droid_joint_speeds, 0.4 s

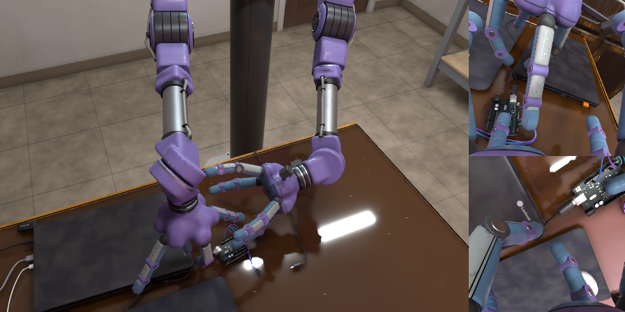R joints 58 5 29 36 -100 -2, 782 -317 66, 6 3 -100, 88 47 7, 23, tips 0 -22 179, 143 0 160, 0 20 178, -142 0 161. L joints 47 -17 19 -121 70 -153, 711 -225 115, 19 -97 -17, -37 -23 90, 193, tips 0 110 179, 110 0 179, 0 -102 181, -110 0 179. Camera 1271 -327 904, -67 14 -73, 20 98 1

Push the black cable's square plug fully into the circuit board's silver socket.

[-0.14, -0.07, 0.11, -0.06, 0.06, 0.02, 0.88, 0.000, 0.000, 0.000, -0.001, -0.001, 0.003, 0.000, 0.000, 0.000, -0.003, 0.000, -0.001, 0.01, 0.00, -0.01, 0.01, 0.00, -0.01, 0.00, 0.000, 0.000, 0.000, 0.000, 0.000, 0.000, 0.000, 0.000, 0.000, 0.000, 0.000, 0.000]
